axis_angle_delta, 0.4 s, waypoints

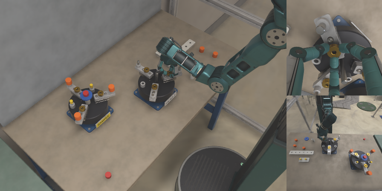R 457 -89 134, 0 0 -100, 4 100 0, 19, tips 0 -19 152, 16 9 152, -15 8 151. Camera 120 824 1221, 28 -53 -80, -88 -47 1

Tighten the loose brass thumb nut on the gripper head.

position: 0.0 0.0 0.0; rotation: 0.02 0.00 1.00 2.1; gripper: 1.9; thumb: 0.0 -0.1 0.0; index: 0.1 0.0 0.0; middle: -0.1 0.0 0.0
